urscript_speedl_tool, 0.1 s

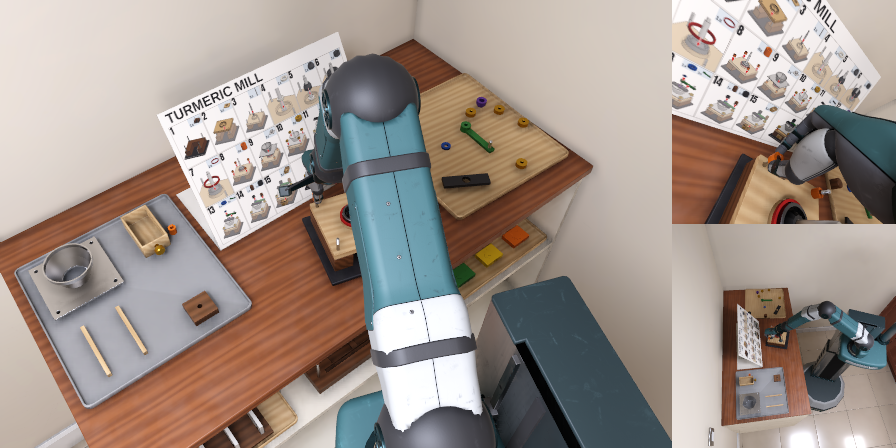R -48 921 806, 1 100 1, -21 -1 98, 3, tips 15 34 124, 16 59 125, 7 45 62. Base. Camera 1029, -1 78 62, 100 1 0

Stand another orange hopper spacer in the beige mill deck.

speedl(in_tool([0.000, -0.001, 0.028, 0.00, 0.00, 0.00]), a=5)
rq_move(255)
set_thumb([0.000, 0.000, 0.000])
set_index([0.000, 0.000, 0.000])
set_middle([0.000, 0.000, 0.000])
set_base([0.000, 0.000, 0.00])
